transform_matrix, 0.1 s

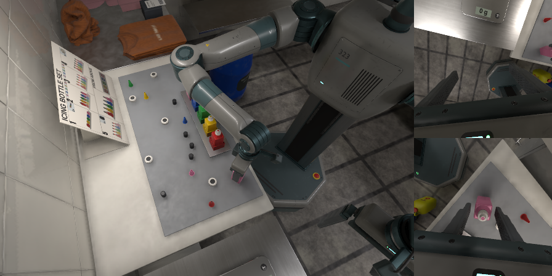R 517 -71 84, 0 0 -100, 97 24 0, 60. L 551 263 297, 0 0 -100, 0 -100 0, 128. Base. Camera 826 55 876, -35 -35 -87, -73 69 2
right matrix: -0.238 0.971 -0.001 0.517 0.971 0.238 -0.003 -0.071 -0.003 -0.002 -1.000 0.084; gripper: 0.060
left matrix: 1.000 0.001 -0.002 0.551 0.001 -1.000 -0.001 0.263 -0.002 0.001 -1.000 0.297; gripper: 0.128
base: 0.000 0.000 0.000

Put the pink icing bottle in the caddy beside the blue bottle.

right matrix: -0.238 0.971 0.001 0.517 0.971 0.238 -0.002 -0.071 -0.002 0.001 -1.000 0.080
left matrix: 1.000 0.001 -0.001 0.550 0.001 -1.000 0.000 0.263 -0.001 0.000 -1.000 0.297
